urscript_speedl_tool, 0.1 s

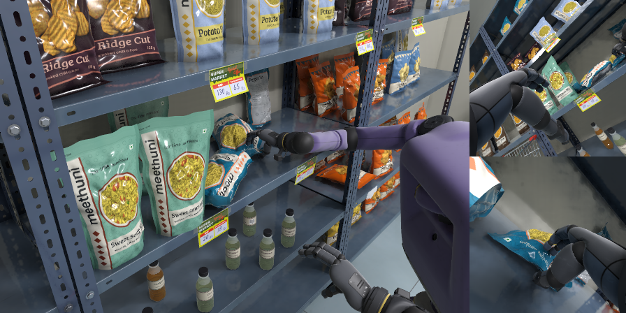R 69 595 1199, -45 78 44, -56 -62 55, 46, tips 17 10 105, 26 71 107, 7 71 107. L 166 573 577, -64 53 56, 42 85 -33, 83, tips 17 11 104, 26 -92 107, 7 -92 107. Camera 1547, 0 46 89, 100 1 0

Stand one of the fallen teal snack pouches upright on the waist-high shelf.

speedl(in_tool([0.003, 0.001, 0.014, 0.00, 0.00, 0.00]), a=5) # right
rq_move(132) # right
set_thumb([-0.002, 0.061, 0.000]) # right
set_index([0.000, -0.055, -0.006]) # right
set_middle([0.000, -0.050, 0.004]) # right
speedl(in_tool([0.000, 0.000, 0.000, 0.00, 0.00, 0.00]), a=5) # left
rq_move(0) # left
set_thumb([0.000, 0.000, 0.000]) # left
set_index([0.000, 0.000, 0.000]) # left
set_middle([0.000, 0.000, 0.000]) # left
